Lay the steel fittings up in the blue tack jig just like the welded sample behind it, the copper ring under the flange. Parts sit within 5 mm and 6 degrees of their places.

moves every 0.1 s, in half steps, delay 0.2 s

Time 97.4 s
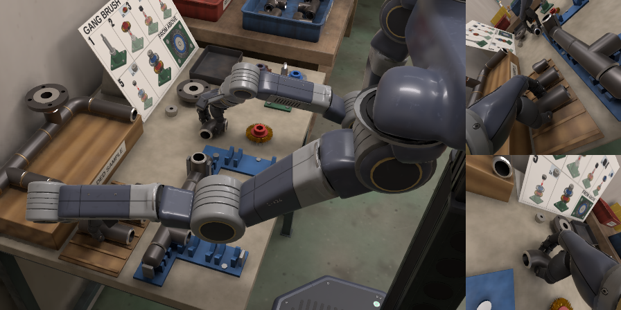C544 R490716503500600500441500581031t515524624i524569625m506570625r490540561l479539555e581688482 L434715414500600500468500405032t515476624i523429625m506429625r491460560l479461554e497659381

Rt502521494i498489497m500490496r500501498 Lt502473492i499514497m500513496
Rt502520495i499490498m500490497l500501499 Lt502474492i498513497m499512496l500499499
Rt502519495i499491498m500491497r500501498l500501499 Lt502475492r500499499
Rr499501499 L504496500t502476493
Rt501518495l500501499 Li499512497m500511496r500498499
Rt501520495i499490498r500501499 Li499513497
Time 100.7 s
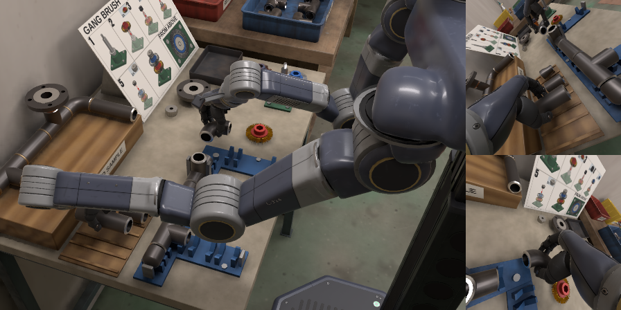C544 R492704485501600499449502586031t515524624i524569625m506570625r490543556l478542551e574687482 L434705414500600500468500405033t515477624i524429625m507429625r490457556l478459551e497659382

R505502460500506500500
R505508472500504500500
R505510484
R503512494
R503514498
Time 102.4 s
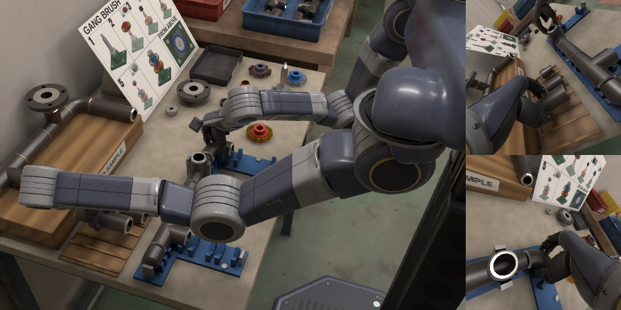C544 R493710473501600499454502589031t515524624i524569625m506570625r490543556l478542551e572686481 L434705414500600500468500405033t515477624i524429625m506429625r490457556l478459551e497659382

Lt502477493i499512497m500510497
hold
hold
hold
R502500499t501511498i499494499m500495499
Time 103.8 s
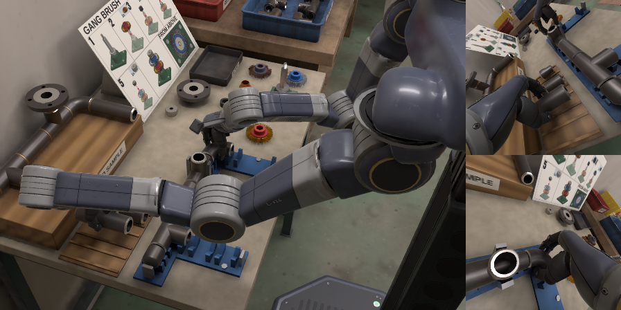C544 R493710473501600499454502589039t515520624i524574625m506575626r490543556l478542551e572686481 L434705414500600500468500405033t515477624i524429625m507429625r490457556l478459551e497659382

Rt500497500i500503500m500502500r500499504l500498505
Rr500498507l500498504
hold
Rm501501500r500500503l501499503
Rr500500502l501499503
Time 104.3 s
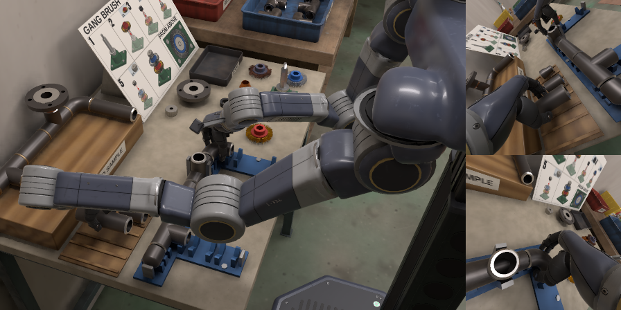C544 R493710473501600499454502589047t515516624i524578625m506578625r490541562l478539555e572686481 L434705414500600500468500405033t515477624i524429625m507429625r490457556l478459551e497659382

Rr500500502
Rl500500502
Rr500499501
Rr500499501
R503492501 L507490501
R503482501 L513480502
R503470501 L523470503
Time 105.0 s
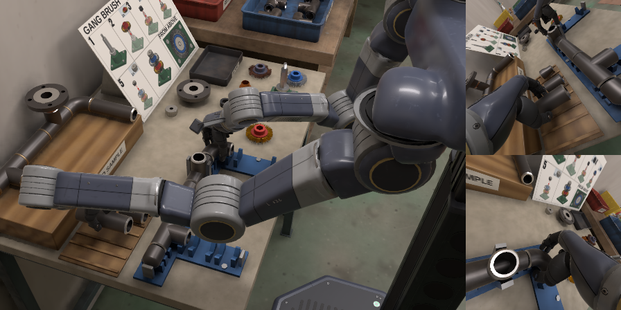C544 R493710473501600499454502589048t515515624i524578625m507579625r490540566l478539559e572686481 L434705414500600500468500405033t515477624i524429625m507429625r490457556l478459551e497659382

R502460503 L532462505500502500500
R506458510500496500500 L540460505
R509462520500492500500 L545464507
R512468542500486500500t500501500i500499500m500499500 L556476506
R518476565500478500500 L572486506
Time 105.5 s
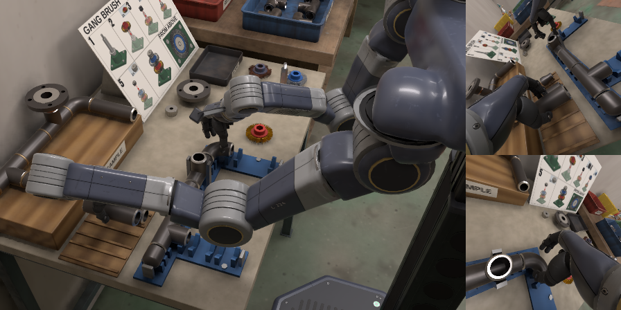C544 R493702474501600499453502588048t515515624i524578625m507579625r490540566l478539559e569686481 L440698414500600500468500405033t515477624i524429625m507429625r490457556l478459551e502664383

R522480581501472502500t500503500i500498500 L583492509t503477494i498513497
R525482589501470502500t500507500i500497500m500497500r500500498l500501499 L587492513
R524482592501468502500t500502500i500499500m500499500r500501500l500501500 L587492513e558540488
R523484590501468502500t500499500r500500501l500500501 L587494509e554536470
R522490589501468502500r500500501 L588494506e554534461
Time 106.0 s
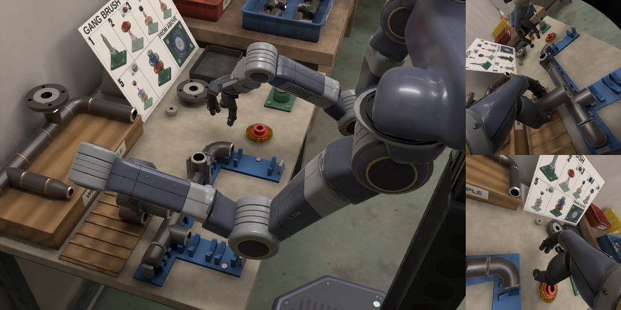C544 R498696492501600499436501577044t515518624i524576625m507577625r490540566l478539559e579688482 L459695417499600500468500405033t515477624i523429625m507429625r490457556l478459551e515676384

R525496589501468502500 L587494504e554530465
R526500591501466502500m500499500 L585494508t502479494i499512497
R526504591501464502500 L582494512
R527506590502464499500 L576496522
R527508590502464499500 L569496530
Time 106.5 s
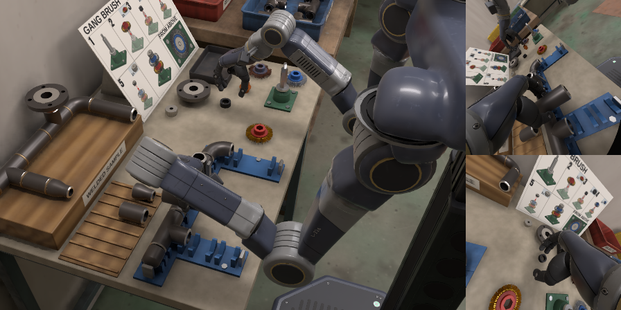C544 R503694517500600499416501554044t515517624i524576625m507576625r490540566l478539560e585688483 L483695419499600500468500405033t516477624i523429625m507429625r490457556l478459551e531685376

R526510584501466502500t500501500i500499500e496488546 L564498540
R524512576501468502500 L559498548
R521516562500476500500 L551500559
R516522541500484500500 L542502568
R511526528502490499500 L536502574
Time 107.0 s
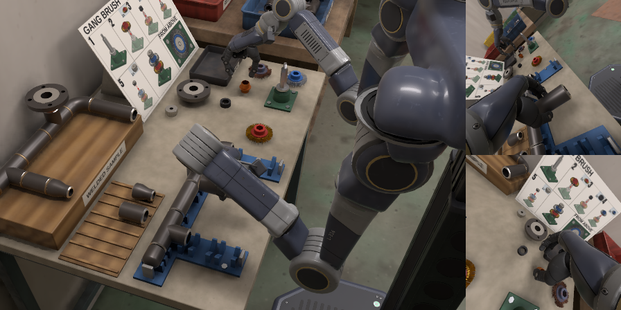C544 R510697541500600499403500524043t515518624i524575625m507576625r490540566l478539560e583686493 L501695428500600500468500405033t516477624i524429625m507429625r490457556l478459551e543688376

R508530518 L532500574
R507530512 L532498574
R507528508 L533498576
R505518504 L532498574
R503508501 L530500570
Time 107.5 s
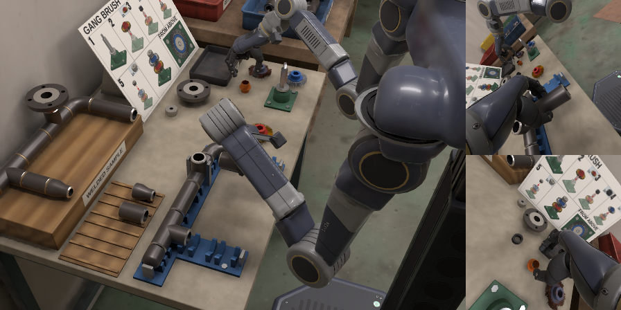C544 R513704549501600499401501515042t515518624i524575625m507576625r490540566l478539560e583685495 L511696448500600499468499405033t516477624i524429625m507429625r490457556l478459551e542687379

L525504557
L517508539
L509514520
L507518512
L505520509
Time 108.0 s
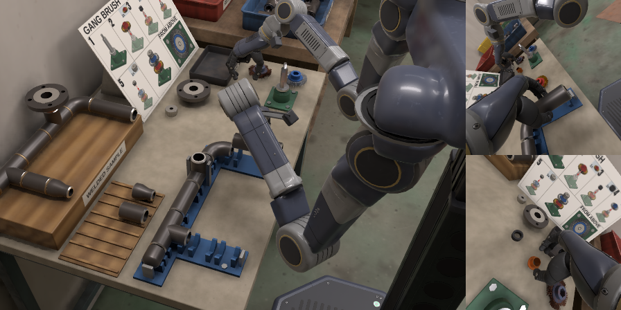C544 R513707550501600500401501515042t515518624i524575625m507576625r490540566l478539560e584685494 L518698466500600499468499405033t516477624i524429625m507429625r490457556l478459551e538686385

L504520507
L504516503t501479494
hold
hold
hold
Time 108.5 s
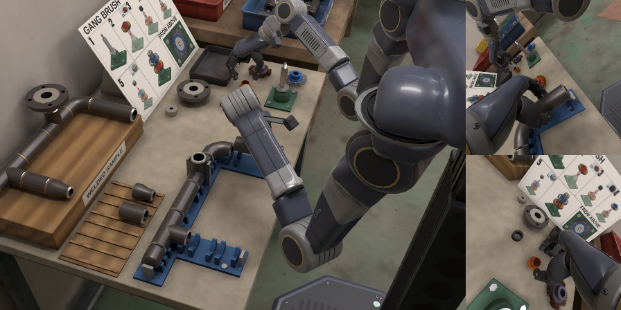C544 R513707550501600500401501515042t515518624i524575625m507576625r490540566l478539560e584685494 L519704469500600500468500405033t516477624i524429625m507429625r490457556l478459551e539686384

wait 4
R500496496 L501496497
hold
hold
hold
R503506498t500502500i500498500m500499500 L498500497
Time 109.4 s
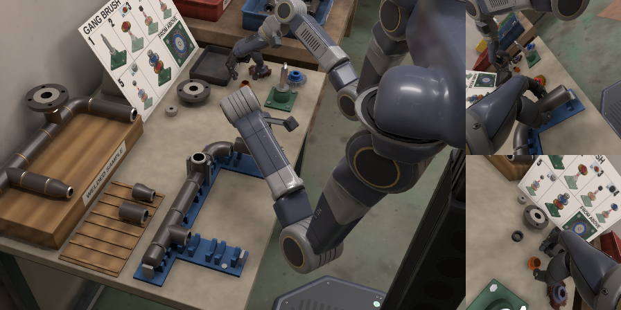C544 R513707550501600500401501515042t515518624i524575625m507576625r490540566l478539560e584685494 L519704468500600500468500405033t516477624i524429625m507429625r490457556l478459551e539686384

R503514498501500502500t500507499i500496499m500497499r500500498l501501498 L495504496501502502500
R502516499t500502500i500499500m500499500r499500500l501500500 L495506496
R501514497t500506500i500497500m500497500r500500499l501500499 L496506497501500502500
R501514497t500497501i500501501m500500501r500500501l500500501 L499508498
R502514499t500499500 L501508497
R503510498t500497500 L501508497
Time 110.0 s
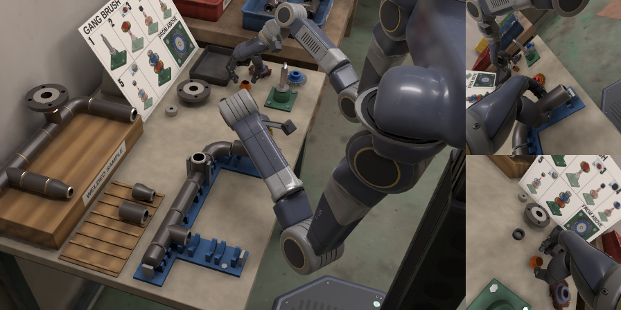C544 R513710550500600500401500515036t515522624i524573625m507574625r490540565l479539559e584686493 L518706468499600500467500406033t516477624i524429625m507429626r490457556l478459551e540686383

R503508498 L499508498
L501506497t500479494
L501504497
L501504497
L501502497
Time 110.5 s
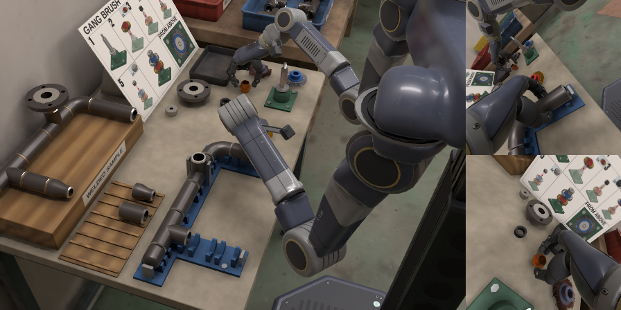C544 R513714550500600500401500515038t515521624i524573626m507573625r490540566l479539559e585686492 L517710468499600500467500406033t515477624i524429625m507429626r490457556l478459551e541687383

R501500497 L501502497
R501500497
Lt501478494m499510497
hold
Lt501477493i499513496
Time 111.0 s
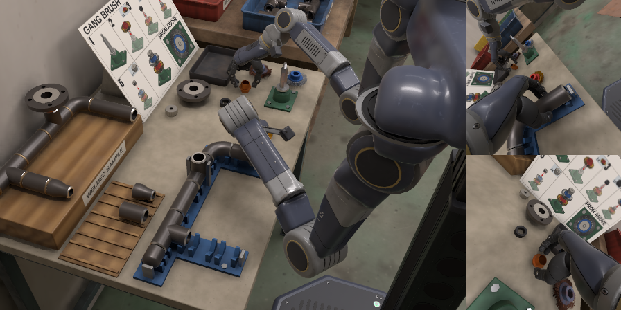C544 R513714550500600500401500515038t515521624i524573626m507573625r490540566l479539559e585686492 L517710468499600500467500406033t515477624i524429625m506429625r490457556l478459551e541687382

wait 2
R500500500t500502500i500497499m500498500 Lt502475492i499514496m500512496
Rt501511498i499493498m500494498r500500498l500500498 L502506499t501480495i499511498m500509498
Rt500504500i500494500m500495500r500500501l500499500 Lt500493499i500504499m500503499
Rt500503500m500496500r500500501l500500501 Lt500501500i500499500m500499500
Rt499500501i501498501m500497501r500500501 Lt500501500i500498500m500498500
Rt500502501i500498500
Rt501508499i499494499m500496499r500500499l500500499
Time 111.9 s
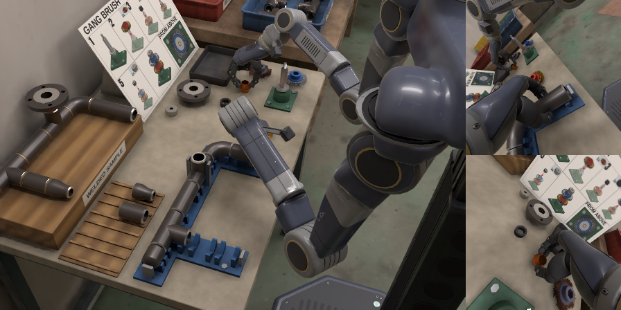C544 R513714550500600500401500515027t515526624i524567625m507568625r490540566l479539559e585686492 L517711468499600500467500406035t515478624i524429625m506429625r490457556l478459551e541687382

R501498497t502519494i498489497m499490496r500500497l501500497
Rt503529489i498484495m499485494 Lt500503500i500498500m499497500
Rt503530488i498484494m499486494r500500497l501501497 Lt500504500
Rt503529488i498482494m500485494r500500497l501500497 L501498497m500497500
Rt502526490i498484495m500487495 Lr500502504l500500502
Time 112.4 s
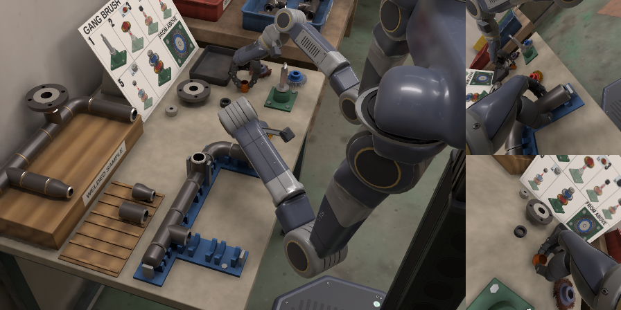C544 R513714550500600500401500515018t516531623i523563625m506564624r490540564l479539558e585686492 L517711468499600500467500406038t515479624i524427625m506427625r490457556l478459551e541687382

Rt502519494i498488497m500490497r500500497l500500498 Lt500503500i500497500m501497500r500501503l500501503
Rt502518494i497490497m499491497r500500497l500500498 Li500496500r500502507l501502506
Rt502516495i498492497m499492497l500500498 Lm500498500
Rt502514496i498492497m500493497r500501497l500501498 Lr500500504l500500503
Rt502512497i499493498m500494498 Lr500500502l500500502
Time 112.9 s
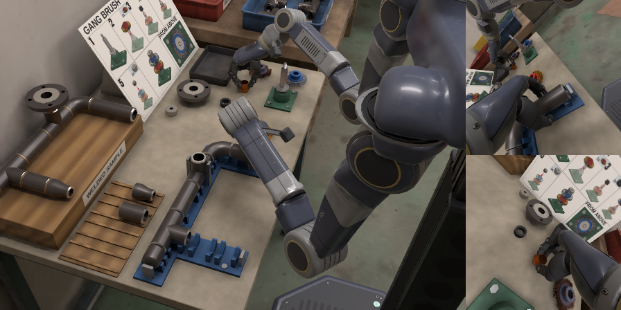C544 R513714550500600500401500515018t514530624i524562626m506564625r490540560l479540554e585686492 L517711468499600500467500406047t515484624i524423625m506422626r490459560l478460554e541687382

Rl500501499 Lr500500502l500500502
Rr500501499l500501499
hold
Lr500501501
Rm500495498r499501499 L502492499
L502482499
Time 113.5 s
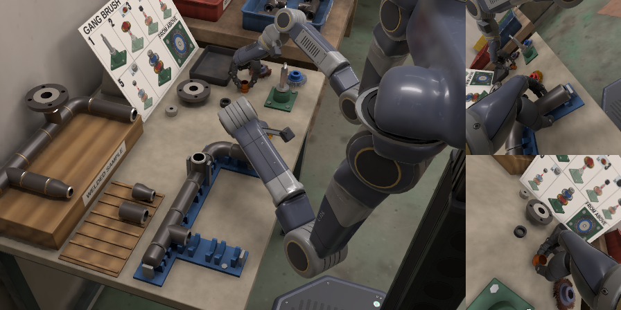C544 R513714550500600500401500515019t515529624i524562625m506564625r490541557l478541551e585686492 L517711468499600500467500406049t515485624i524422625m506421626r490459565l479461559e541687382

Rt503512497r499502499 L503470496
L503460496
Rr500501500 L500456496
L497458490
L488464479
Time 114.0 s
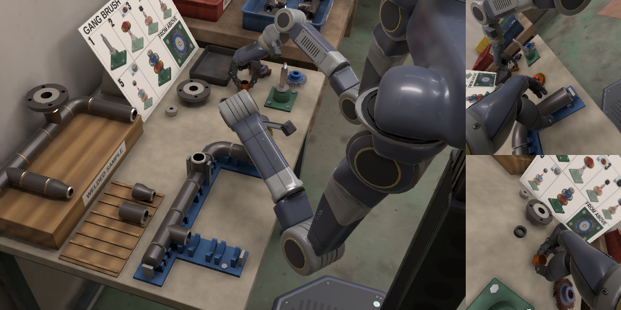C544 R513714550500600500401500515019t515529624i524562625m506564625r490543556l478541551e585686492 L518705468499600500467500406049t515485624i524422625m506421626r490460566l479460559e539686384

L480468463
L472472445
L464476431
L459478422
L456478421
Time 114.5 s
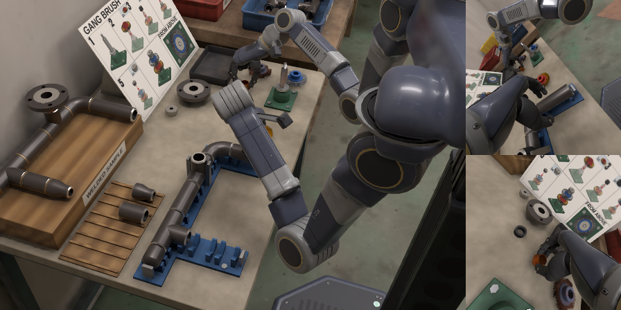C544 R513714550500600500401500515019t516529624i524562626m506564625r490543556l478541551e585686492 L513696461499600500467500406049t515485624i524422625m506421626r490460566l479460559e537686383

L456480421499500498500
L456480421
L452482426
L447486433
L444490444
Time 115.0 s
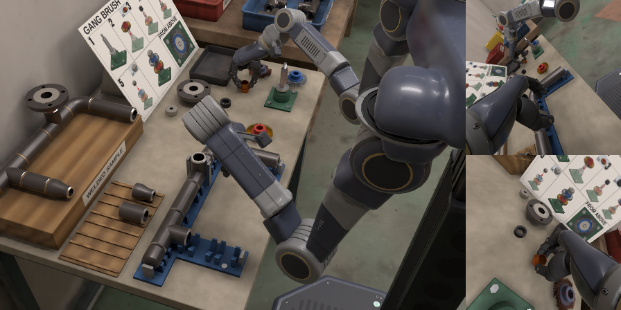C544 R513714550500600500401500515019t516529624i524562626m506564625r490543556l478541551e585686492 L501690440499600501467501405049t515485624i524422625m506421626r490460566l479460559e536686379

L441492452
L435496465e454482491
L426500475
L419504486
L415510495
